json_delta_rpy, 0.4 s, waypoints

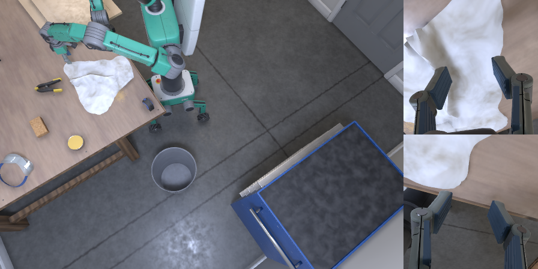R 330 -68 896, 0 0 -100, 42 -91 0, 44. L 582 -17 906, -1 1 -100, -4 -100 -1, 49. Base. Camera 124 1041 2225, -13 -30 -95, -97 25 5

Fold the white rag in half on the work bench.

{"right": {"position": {"x": -6.2, "y": 23.7, "z": -63.3}, "rotation": {"roll": 0.5, "pitch": 0.0, "yaw": 5.4}}, "left": {"position": {"x": 27.3, "y": -47.7, "z": -68.5}, "rotation": {"roll": -0.3, "pitch": -0.7, "yaw": -0.8}, "grip": 0.37}, "base": {"forward": 0.0, "left": 0.2, "turn_left": 0.0}}
